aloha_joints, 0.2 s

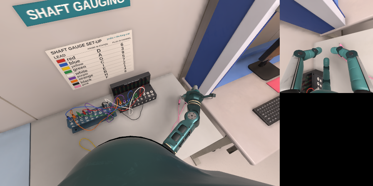R joints 55 11 86 73 -25 109, 479 -416 1037, 65 -40 -64, -55 33 -77, 30, tips 0 -23 152, 20 11 152, -20 12 152. Torso joints 823. Base. Camera 100 -14 1706, 55 -11 -83, -20 -98 0
[0.965, 0.199, 1.508, 1.273, -0.443, 1.894, 0.20, 0.000, -0.023, 0.152, 0.020, 0.011, 0.152, -0.020, 0.012, 0.152, 0.823, 0.000, 0.000, 0.000]

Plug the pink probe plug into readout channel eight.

[0.964, 0.200, 1.525, 1.237, -0.448, 1.932, 0.20, 0.000, -0.024, 0.152, 0.020, 0.011, 0.152, -0.020, 0.012, 0.152, 0.804, 0.000, 0.000, 0.000]
